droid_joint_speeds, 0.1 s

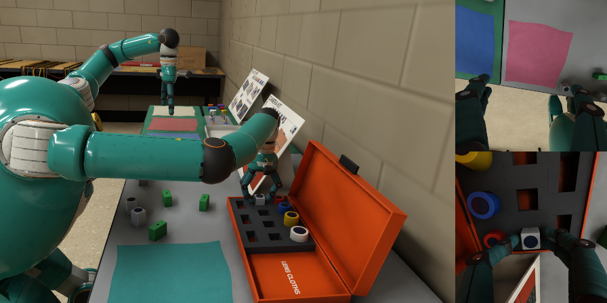R joints 110 39 -64 68 83 -95 -119, 618 -72 45, -1 0 -100, -99 15 1, 38, tips 0 -28 145, 12 27 147, -12 27 146. L joints 127 103 -69 119 -63 104 -41, 401 328 231, -1 0 -100, 0 -100 0, 126, tips 0 75 145, 12 -74 147, -12 -74 147. Torso joints 341. Base. Camera 250 -939 518, 27 90 -34, 96 -27 5

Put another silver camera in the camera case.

[0.05, 0.01, 0.03, 0.00, 0.03, -0.07, 0.00, 0.64, 0.000, 0.000, 0.000, 0.000, 0.000, 0.000, 0.000, 0.000, 0.000, 0.00, 0.00, 0.00, 0.00, 0.00, 0.00, 0.00, 0.00, 0.000, 0.000, 0.000, 0.000, 0.000, 0.000, 0.000, 0.000, 0.000, 0.000, 0.000, 0.000, 0.00]
